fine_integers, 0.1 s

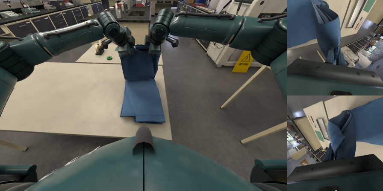R 650 -36 307, 69 15 -71, -72 2 -69, 10. L 652 59 303, 65 -31 -69, 72 -1 69, 9. Base. Head 0 48. Camera 109 0 534, 67 0 -74, 0 -100 0
64959,-3555,30657,-17594,16848,-5520,973,65151,5871,30326,17869,15604,4091,905,0,0,0,9,8377

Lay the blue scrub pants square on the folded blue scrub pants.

63101,-3641,29530,-17563,16662,-5547,562,63179,5772,29265,17821,15497,4284,547,-3,10,0,12,8375
